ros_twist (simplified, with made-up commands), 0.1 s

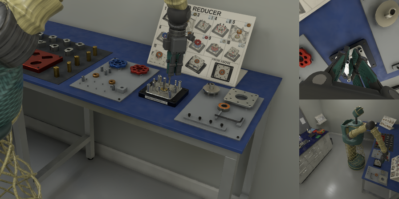R 737 -223 83, 0 0 -100, -50 -87 0, 11. Base. Camera -329 -1062 722, 64 58 -50, 69 -72 5

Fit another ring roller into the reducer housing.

twist: {linear: {x: 0.000, y: 0.000, z: 0.000}, angular: {x: 0.00, y: 0.00, z: 0.00}}
gripper: {position: 0.000}
cmd_vel: {linear: {x: 0.000, y: 0.000}, angular: {z: 0.00}}
